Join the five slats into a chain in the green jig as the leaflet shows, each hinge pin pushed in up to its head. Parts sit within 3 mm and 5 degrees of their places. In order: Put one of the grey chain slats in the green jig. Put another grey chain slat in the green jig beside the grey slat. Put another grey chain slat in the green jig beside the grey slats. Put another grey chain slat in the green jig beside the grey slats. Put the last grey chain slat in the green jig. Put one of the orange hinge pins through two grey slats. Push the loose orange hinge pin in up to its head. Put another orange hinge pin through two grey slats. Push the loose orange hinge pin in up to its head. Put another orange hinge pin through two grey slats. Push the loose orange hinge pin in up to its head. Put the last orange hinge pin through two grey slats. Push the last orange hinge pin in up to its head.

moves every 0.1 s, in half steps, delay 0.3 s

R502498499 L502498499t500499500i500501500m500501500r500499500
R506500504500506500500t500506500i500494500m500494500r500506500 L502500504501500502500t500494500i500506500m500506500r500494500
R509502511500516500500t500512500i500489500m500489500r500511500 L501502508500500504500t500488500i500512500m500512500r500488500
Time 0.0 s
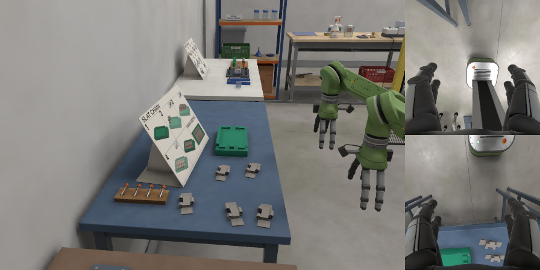C526 R615639530500600500483500401126t518426647i518574647m482574647r482426647e687601519 L615640443500600500516500599126t518574647i518426647m482426647r482574647e684605422

R519506524500534500500t500511500i500489500m500489500r500511500 L502506519501502508500t500489500i500512500m500512500r500488500
R530508539500554500500t500509499i500490499m500489499r500510499 L503510531504504514500t500491500i500511500m500511500r500489500
R540512552500572500500t500506500i500489500m500489500r500511500 L512516543504506520500t500494500i500511500m500511500r500489500
R546516561500586500500t500505500i500489500m500489500r500511500e514512507 L522520551505508526500t500495500i500511500m500511500r500489500e543548494
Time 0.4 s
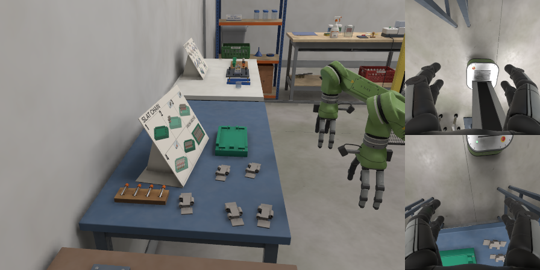C526 R616640532500600500475500403114t518435647i518565647m482565647r482435647e688602519 L615640444498600500517500599114t518565647i518435647m482435647r482565647e685606422

R548516566500594500500t500505500i500488500m500488500r500512500 L533522555506508530500t500495500i500511500m500511500r500489500
R550516565500594500500t500507500i500489500m500489500r500511500 L543524553507508532500t500493500i500511500m500511500r500489500
R550516564502594499500t500508500i500489500m500490500r500511500e522518510 L542520545508508527500t500492500i500510500m500510500r500490500e535532485
R548518566502594499500t500508500i500495500m500495500r500505500 L533516536507506521500t500491500i500505500m500505500r500495500
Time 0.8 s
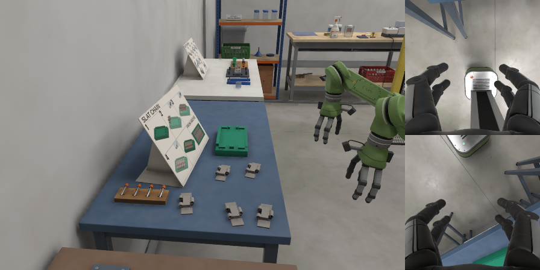C526 R624643544500600499426500433093t518443647i518552647m482552647r482448647e693606522 L618644454482598504521500598092t518556647i518448647m482448647r482552647e690615422

R544516561500588500500t500509500i500496500m500496500r500504500e519504509 L522512525507504516500t500491500i500504500m500504500r500496500
R538514553500576500500t500504500i500499500m500499500r500501500e517500508 L513508516504502509500t500500499i500501500m500501500r500499500e515508489
R530510539502558499500t500504500i500487499m500487499r500513499e511498504 L508504508502502504500t500496499i500514498m500514498r500486498
R520506526502538499500i500499500m500499500r500501500e505500502 Lt500498500i500501500m500501500r500499500
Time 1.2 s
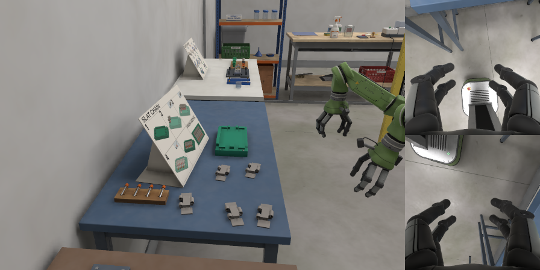C526 R634646557500600500401499489074t518452647i518542647m482542647r482458647e698611524 L624648463465593509526501597074t518548647i518458647m482458647r482542647e701624417

R512500512502518499500t500505499i500494499m500494499r500506499e501502502 L502500499501500502500t500494500i500506499m500506499r500494499e500498500
R506500504502508499500t500503500i500505500m500505500r500495500 Lt500497501i500494501m500494501r500506501
Lt500498500i500496500m500496500r500504500
R501498497500500500500
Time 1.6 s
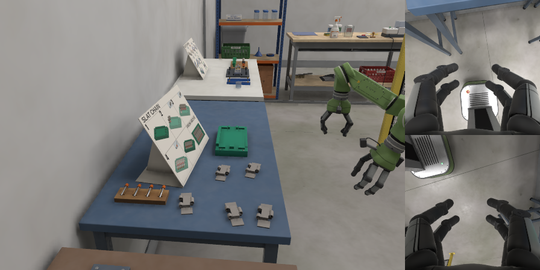C526 R640649567500600500406500535062t518458647i518536647m482536647r482464647e701610525 L626649465461591511527500596062t518542646i518465646m482465646r482535646e703626415

hold
hold
hold
hold
R504498498 L504498498
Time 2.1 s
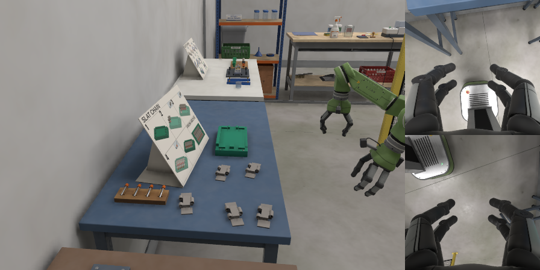C526 R641649567500600500407500537063t518460647i518540646m482540646r482460646e701611525 L626649466461591511527500596063t518540647i518460646m482460646r482540646e704626414

hold
R504498498
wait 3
B502499500
B508498499
B517495497
B525492495
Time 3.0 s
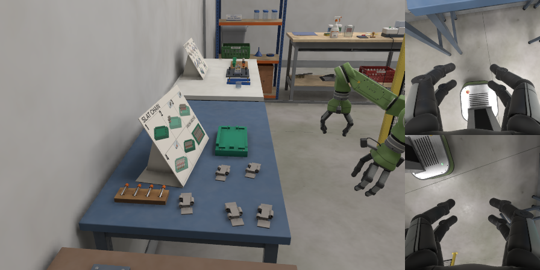C526 R641649567500600500407500537063t518460647i518540646m482540646r482460646e701611525 L626649466461591511527500596064t518540647i518460646m482460646r482540646e704626414

B533490494
R493504503 B540488494
B546486493
B550484492
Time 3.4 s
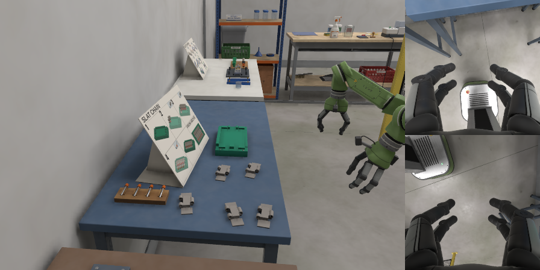C526 R638648569499600500407499538063t518460647i518540646m482540646r482460646e695611529 L623648468460591511527500596064t518540647i518460646m482460646r482540646e697626418

B554483491
B557483490
B559482490
B560482490
